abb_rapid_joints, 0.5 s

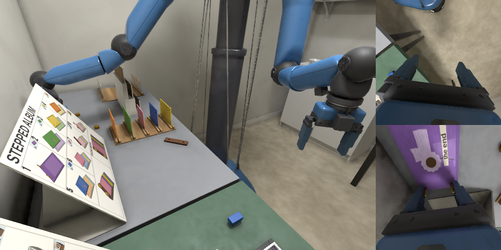R joints 55 32 46 13 -79 -98, 419 -614 25, 16 14 -98, -65 76 0, 69. L joints 12 3 112 0 -115 -12, 431 292 151, 0 0 -100, 0 100 0, 94. Torso joints 732. Base. Camera 925 14 458, -85 -18 -50, -22 98 2
T_ROB_R: MoveAbsJ [54.9,31.9,45.6,12.7,-79.1,-98.2], vmax, fine, tool0;
T_ROB_R: g_MoveTo 68.8;
T_ROB_L: MoveAbsJ [12.3,2.9,111.7,0.1,-114.5,-12.2], vmax, fine, tool0;
T_ROB_L: g_MoveTo 94.0;
Set_torso [732.0];
Set_base [0.0,0.0,0.0];

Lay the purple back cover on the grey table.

T_ROB_R: MoveAbsJ [55.6,29.0,55.6,11.3,-87.4,-92.9], vmax, fine, tool0;
T_ROB_R: g_MoveTo 56.0;
Set_base [-0.1,-0.1,0.0];
